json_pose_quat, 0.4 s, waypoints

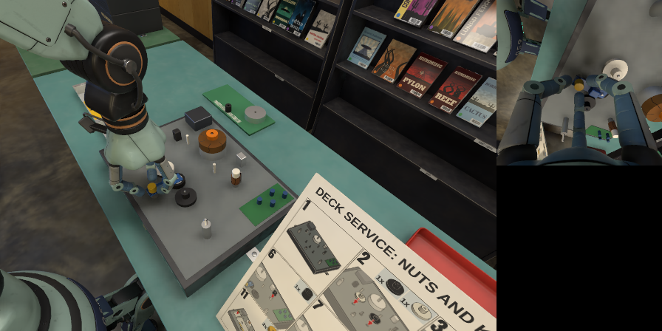R 233 45 887, 1 -1 -100, 100 -8 1, 26, tips 0 -21 147, 18 11 147, -18 11 147. Base. Camera 138 -286 1295, 49 45 -75, 72 -69 6
{"arm": {"position": [0.233, 0.045, 0.887], "rotation": [0.004, 0.734, 0.680, 0.000], "gripper": 0.026, "thumb": [0.000, -0.021, 0.147], "index": [0.018, 0.011, 0.147], "middle": [-0.018, 0.011, 0.147]}, "base": [0.000, 0.000, 0.000]}

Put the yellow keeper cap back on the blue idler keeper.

{"arm": {"position": [0.233, 0.045, 0.885], "gripper": 0.017, "thumb": [0.000, -0.018, 0.146], "index": [0.013, 0.008, 0.145], "middle": [-0.013, 0.008, 0.145]}}
